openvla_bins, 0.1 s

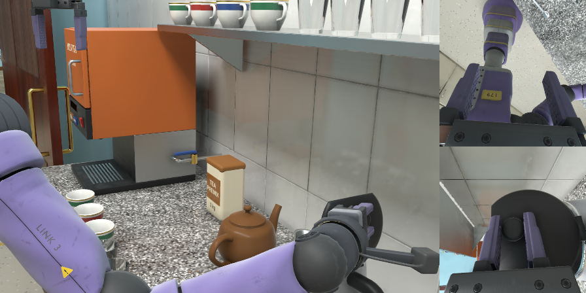R 206 104 651, 56 -13 82, 8 99 11, 23. L -266 -175 769, -2 96 27, 95 10 -30, 68. Camera 568, 1 -96 -27

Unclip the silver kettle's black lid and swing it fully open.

128 129 126 133 128 130 0 128 128 128 128 128 128 255
